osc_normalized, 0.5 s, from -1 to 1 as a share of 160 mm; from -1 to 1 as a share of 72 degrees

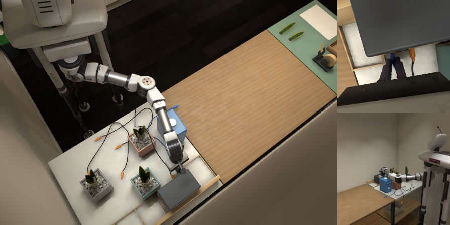R 833 365 46, 27 9 -96, 31 -95 0, 13. Base. Camera 1113 162 1465, -39 16 -91, 31 95 4

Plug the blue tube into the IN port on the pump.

[0.014, 0.007, -0.002, 0.000, 0.000, 0.000, 1.00, 0.000, 0.000, 0.000]
